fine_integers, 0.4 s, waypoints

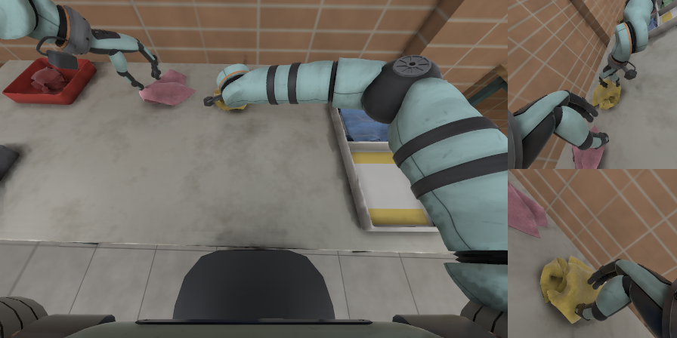R 672 58 59, 31 1 -95, 95 5 32, 38, tips 13 15 104, 18 65 105, 3 66 105. L 561 250 190, 7 -6 -100, -76 64 -9, 31, tips 13 -18 105, 18 -61 105, 4 -61 106. Base. Head 0 49. Camera 193 2 448, 46 0 -89, 0 -100 0
67249,5827,5906,19908,21068,3349,3791,1273,1452,10445,1752,6455,10540,315,6551,10546,56053,24963,18987,-13095,28120,-1223,3075,1286,-1752,10471,1796,-6122,10538,366,-6052,10551,0,0,0,3,8493

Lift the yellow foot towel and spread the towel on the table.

66834,8830,5161,19751,21400,3377,3720,1276,1428,10445,1802,6439,10540,312,6532,10545,56054,24957,19007,-13095,28120,-1226,3086,1316,-1781,10471,1793,-6130,10535,367,-6059,10547,-4,19,1,-2,8494
